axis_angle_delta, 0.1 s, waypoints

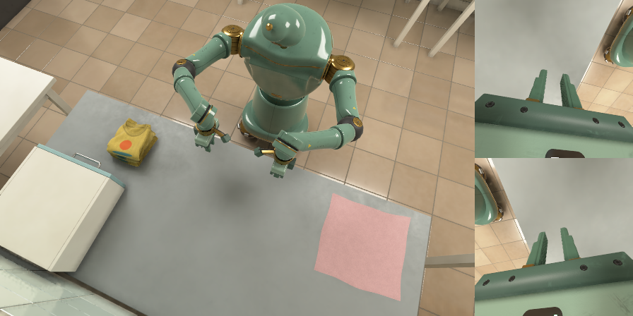R 671 -130 112, 6 1 -100, 100 3 7, 25. L 670 151 105, 6 0 -100, -100 -2 -6, 25. Base. Camera 1045 160 1060, -35 -16 -92, -38 92 -2

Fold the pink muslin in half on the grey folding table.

right position: 0.1 0.7 -0.2; rotation: 0.23 -0.04 -0.97 1.5; gripper: 2.8
left position: 0.2 -0.4 0.0; rotation: 0.04 -0.16 -0.99 1.8
base: -0.1 0.0 0.0
